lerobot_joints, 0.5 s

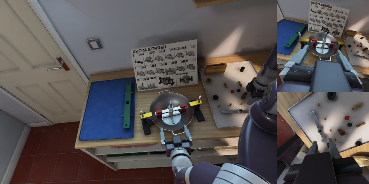R joints 100 41 24 128 -3 -14 -96, 24 -419 134, 1 1 -100, -1 -100 -1, 38. L joints -26 13 86 68 -51 -58 11, 380 -131 228, 29 -87 -40, -95 -32 0, 94. Torso joints 913. Base. Camera 338 150 937, 29 -52 -80, -95 -27 -18
{"right_j1.pos": 99.6, "right_j2.pos": 41.4, "right_j3.pos": 24.5, "right_j4.pos": 127.9, "right_j5.pos": -2.6, "right_j6.pos": -13.5, "right_j7.pos": -96.4, "right_grip.pos": 41, "left_j1.pos": -26.0, "left_j2.pos": 13.0, "left_j3.pos": 85.6, "left_j4.pos": 68.1, "left_j5.pos": -50.7, "left_j6.pos": -57.5, "left_j7.pos": 11.0, "left_grip.pos": 100, "t1.pos": 913.5, "forward.pos": 0.0, "left.pos": 0.0, "turn_left.pos": 0.0}

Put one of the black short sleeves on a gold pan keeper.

{"right_j1.pos": 114.8, "right_j2.pos": 51.5, "right_j3.pos": 23.7, "right_j4.pos": 115.2, "right_j5.pos": -0.9, "right_j6.pos": -10.3, "right_j7.pos": -110.1, "right_grip.pos": 41, "left_j1.pos": -26.0, "left_j2.pos": 13.0, "left_j3.pos": 85.6, "left_j4.pos": 68.0, "left_j5.pos": -50.6, "left_j6.pos": -57.5, "left_j7.pos": 11.0, "left_grip.pos": 100, "t1.pos": 913.5, "forward.pos": 0.0, "left.pos": 0.0, "turn_left.pos": 0.0}
